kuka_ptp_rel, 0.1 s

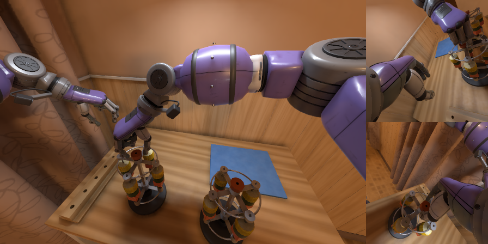R joints 119 12 -102 90 129 -51 -42, 385 136 236, 0 0 -100, -28 96 0, 21, tips 15 22 124, 15 72 125, 7 44 74, -10 40 66. L joints -49 118 58 83 141 -57 -65, 514 276 262, 13 -10 -99, -36 92 -14, 39, tips 15 -20 124, 24 -74 125, 7 -74 125, -10 -40 66. Torso joints 516. Base. Camera 119 0 529, 82 0 -57, 0 -100 0

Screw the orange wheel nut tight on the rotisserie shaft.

R: GRIP(14.8)
R: SET_thumb({thumb_x 0.0, thumb_y 1.5, thumb_z 0.0})
R: SET_index({index_x 0.0, index_y -1.0, index_z 0.0})
L: GRIP(38.8)
